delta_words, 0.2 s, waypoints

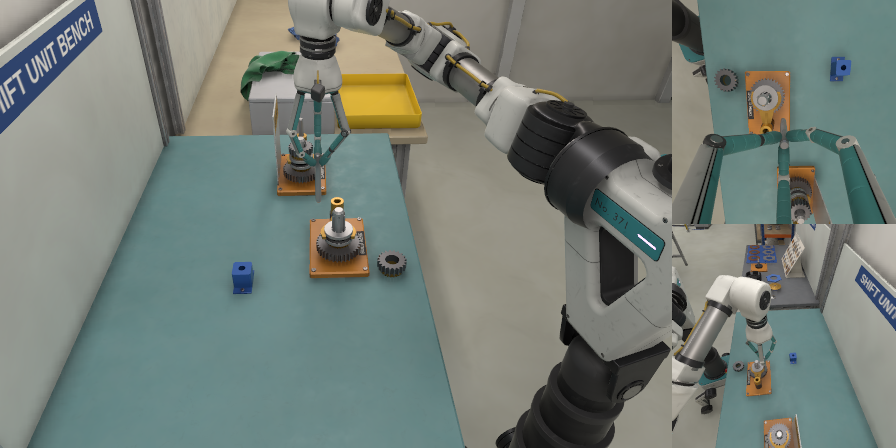R -33 509 854, -2 100 0, -88 -2 47, 7, tips 0 -10 198, 9 4 199, -9 5 199. Base. Camera 723, 0 62 79, 100 0 0

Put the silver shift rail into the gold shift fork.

R right 29 up 7 away 23 tipright 1 close 7t500509497i482492493m518493493 B500500500
